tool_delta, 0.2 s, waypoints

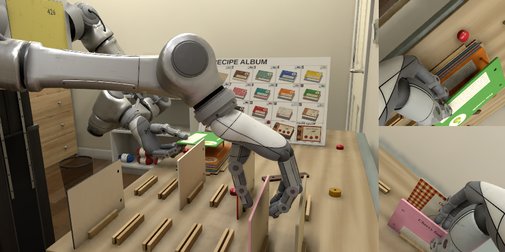R 101 245 480, 0 100 0, 96 0 -29, 24, tips 15 31 134, 25 71 135, 7 71 135, -12 71 131. L -27 275 903, 93 -3 -36, -6 -100 -6, 0, tips 17 -42 134, 25 -57 136, 7 -55 134, -12 -52 132. Base. Camera 1198, -1 25 97, 100 4 0

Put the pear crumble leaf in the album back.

R499501501500500499500t500500500i500500500m500500500 L500498500500500500500t499485494i498510496m500503499r500502499 B500500500
